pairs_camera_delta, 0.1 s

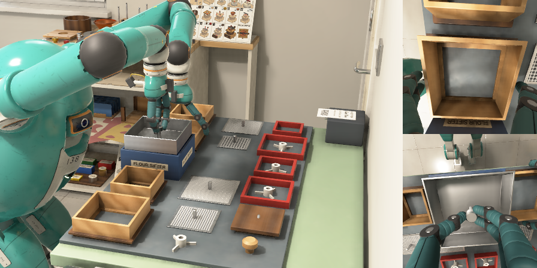R -114 -21 1536, 1 91 41, 28 -40 87, 11, tips 0 -14 145, 12 13 146, -12 15 146. L -70 -12 1725, -1 93 38, 97 11 -23, 126, tips 0 89 137, 12 -88 138, -12 -88 138. Base. Camera 688, 1 -93 -38

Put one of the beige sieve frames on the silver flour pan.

R: position x=-1 y=+5 z=+2 rotation rx=-0.6 ry=-0.2 rz=+0.7 grip=-11 thumb thumb_x=+0 thumb_y=+21 thumb_z=-11 index index_x=+0 index_y=-16 index_z=-7 middle middle_x=+0 middle_y=-18 middle_z=-8 | L: position x=+0 y=+0 z=+0 rotation rx=+0.1 ry=+0.0 rz=-0.2 thumb thumb_x=+0 thumb_y=+0 thumb_z=+0 index index_x=+0 index_y=-1 index_z=+0 middle middle_x=+0 middle_y=-1 middle_z=+0
